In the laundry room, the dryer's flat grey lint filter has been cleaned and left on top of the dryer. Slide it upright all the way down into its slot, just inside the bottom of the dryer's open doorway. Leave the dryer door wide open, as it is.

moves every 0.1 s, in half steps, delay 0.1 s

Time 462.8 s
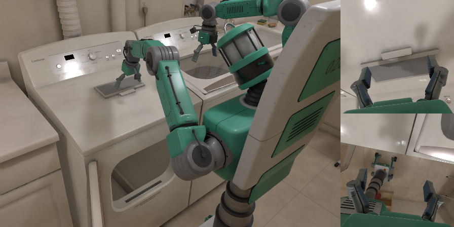C533 R548627569499600500578500563116e618557522 L455669569481596521424499435116e499596482

L500546496
L502530494
L502514496e489514504
Le488512502
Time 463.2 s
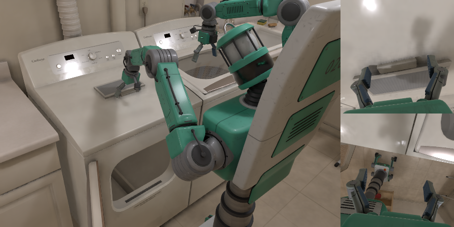C533 R548627569499600500578500563116e618557522 L455678569481596521423499436116e498599484

hold
L502496496
L502496496500500500460
L502498496500500500460
L501498498500500500460
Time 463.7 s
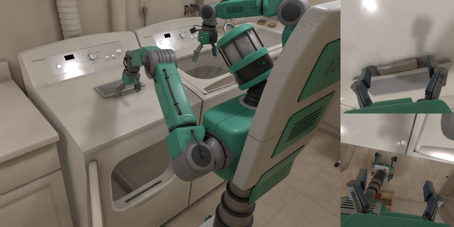C533 R548627569499600500578500563116e618557522 L455679569481596521423499436116e497599483

hold
L500496496500500500460
L498496495500500500471
hold
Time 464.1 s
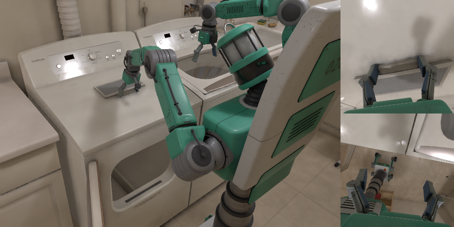C533 R548627569499600500578500563116e618557522 L456678569482596521423499436089e497599483

hold
L499498497
L499482497
L500460496
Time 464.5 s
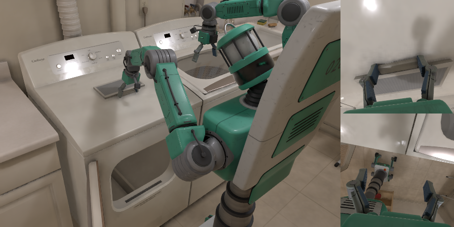C533 R548627569499600500578500563116e618557522 L455678569482596521423499436087e497599483

L506440492
L511434485
L508456486
L503482493
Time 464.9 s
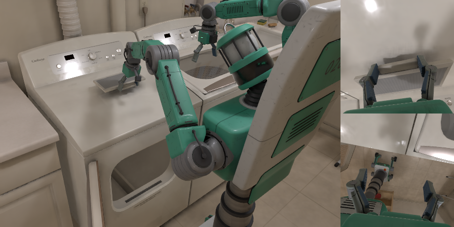C533 R548627569499600500578500563116e618557522 L456668568482596521423499436087e498594480

hold
hold
L502488494498504504500
L504474491495508507500
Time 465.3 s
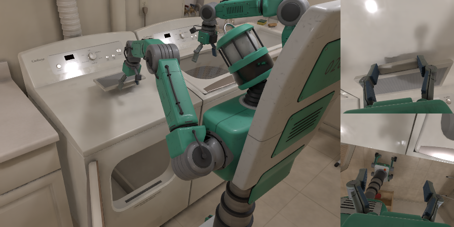C533 R548627569499600500578500563116e618557522 L457666567482596520423499436087e499593480

L507458488487514510500
L509444484481520514500e499500502
L513428480475530517500
L515420471468538519500e510496502
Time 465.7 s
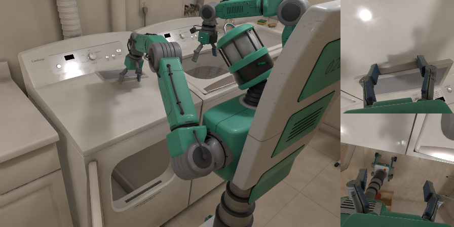C533 R548627569499600500578500563116e618557522 L458657565476596512416485448087e500591479

L519420467463544521500e514498504
L522424464460546522500e513496501
L524434460459550519500e514492497
L525444458459552515500e511486494
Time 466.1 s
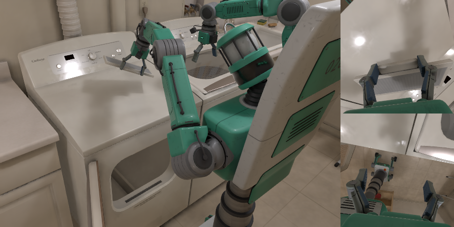C533 R548627569499600500578500563116e618557522 L462642560464593498409464479087e504588478

L528456455458552510500e507482488
L529464454457552508500e511478485
L529472454457554503500
L531474453461556500500
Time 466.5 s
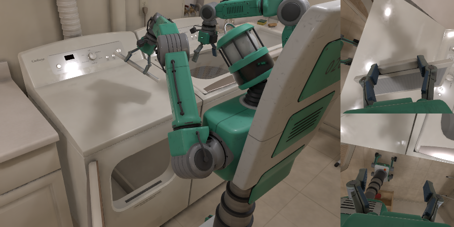C533 R548627569499600500578500563116e618557522 L468632550451586485416458535087e507582474

L533478449463558499500
L535480445466558498500
L536484446468560497500
L538488449473562497500
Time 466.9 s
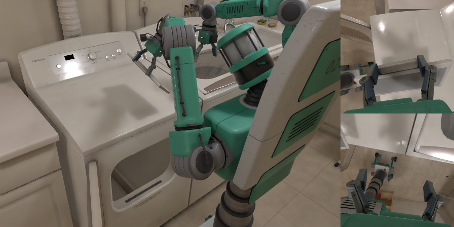C533 R548627569499600500578500563116e617557522 L476628540444582485442474577087e511573465

L538496449479562498500e486460433
L538504447483564499500
L538514447487566501500
L540524448488566502500e459476428
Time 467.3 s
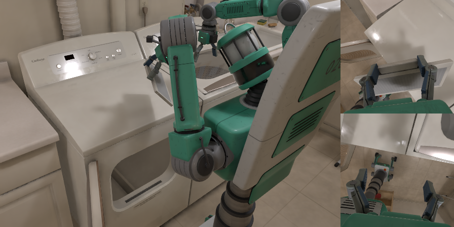C533 R548627569499600500578500563116e617557522 L484629529440580501486488598087e509563449

L540536448490566502500e421494435
L535546450492564503500e392516447
L529560454492564503500e397528462
L524574460493562501500e422526473
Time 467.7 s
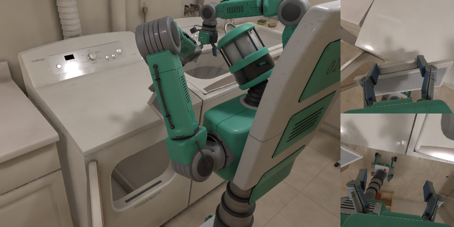C533 R548627569499600500578501563116e617557522 L493638519444579525535496593087e495561434

L521592468493556501500e445522491
L518606473493550501500e456526516
L512616481495538502500e465532541
L508618486497526501500e473538562
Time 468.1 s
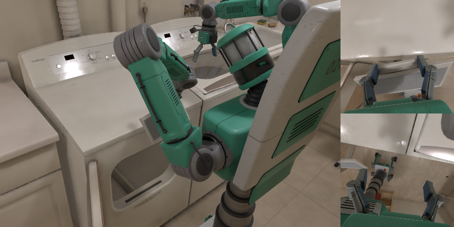C533 R547627569499600500578500563116e617557522 L497660512456579542570501572087e482566432

L504620491500514500500e488542582
L502622494501506503500
L502622496501502503500
L501620498503500503500e479594604
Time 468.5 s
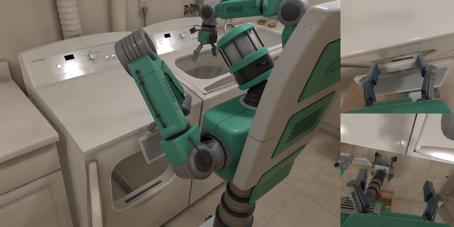C533 R547627569499600500578500563116e617557522 L497683510459579546576502565087e480575449

L501620498505500504500e477610599
L501622498507500505500e485620594
L501622498507500505500e492628584
L503622497507500505500e499634574
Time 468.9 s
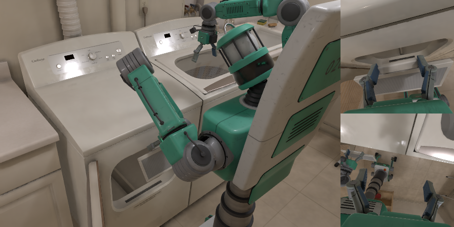C533 R547627569499600500578500563116e617557522 L497711510458577548576502565087e476598471

L502624496506500507500e506636561
L501624498506498507500e512638549
L498624499508498506500e514638534
Re496506505 L496620498508500506500e515630522
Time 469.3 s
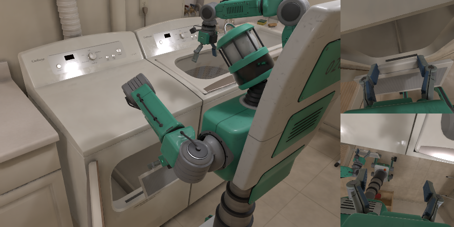C533 R548627569499600500578500563116e617557522 L498742510454572552576502565087e478628485

L498610499506500507500e517618512
L497594501504500506500e518598503
L498574499503500503500
L497550501504500502500
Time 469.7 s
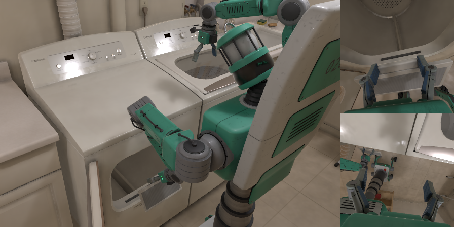C533 R548627569499600500578500563116e617557522 L498766510452568555576502565087e482654488

L497526501
L496512500
hold
L500498500
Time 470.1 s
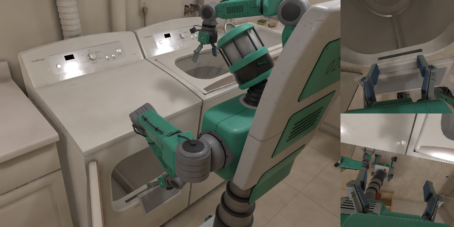C533 R548627569499600500578500563116e617557522 L497772510451567556576501565087e483661488

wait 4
L500496500
hold
L500498500
hold
hold
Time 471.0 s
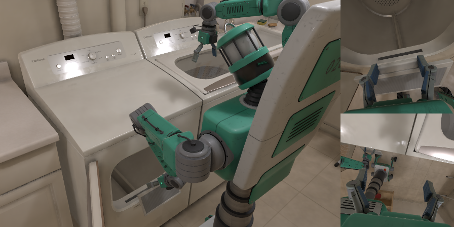C533 R548627569499600500578500563116e617557522 L497772510451567556576502565087e483661488

L488494512505500504500
L475490526511500509500
L464490539517500516500e504514500
L457490544524500521500e506528496
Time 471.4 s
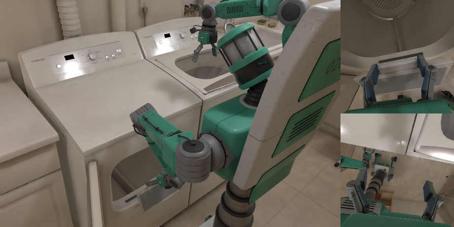C533 R548627569499600500578500563116e617557522 L495771513449564558576501565087e484662488

L457494544526500525500e514536497
L463498541528502525500e525546498
L470504533526502525500e535554500
L478508525525500522500e540556498
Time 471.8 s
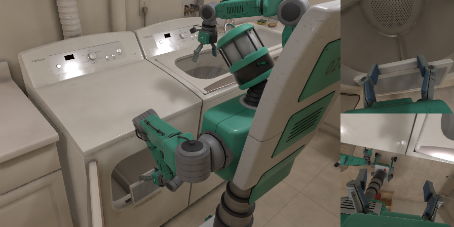C533 R548627569499600500578500563116e617557522 L486771523440542568576502565087e487669487

L487510516521500518500e535554494
L492510509514500513500e526542491
L497510503508500506500e516528494
L500508500
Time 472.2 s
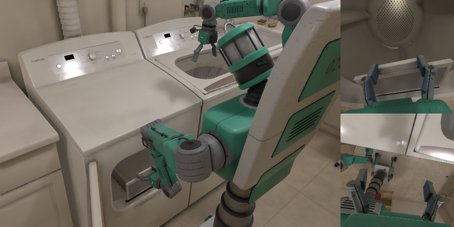C533 R548627569499600500578500563116e617557522 L482774528436523574576503565087e494680486

L500502500500500500500
hold
hold
hold
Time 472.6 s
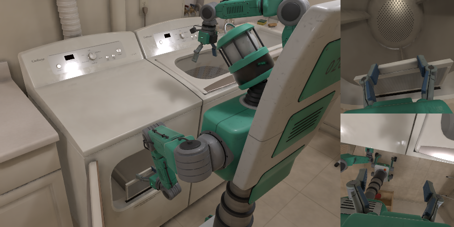C533 R548627569499600500578500563116e617557522 L482775528436521574576502565087e495681486

L502500496
L500504496
L498506495500502500500
L500508496
L501508498
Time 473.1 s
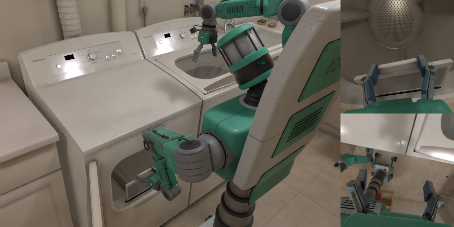C533 R548627569499600500578500563116e617557522 L482776528436522574576502565087e495682486

L501508498
L499508497
L501508498
L501496498500500500500
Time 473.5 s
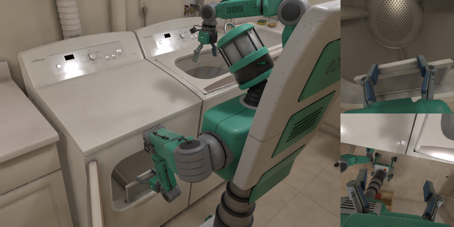C533 R548627569499600500578500563116e617557522 L482779527437522574576502565087e496685485

hold
hold
hold
hold
hold
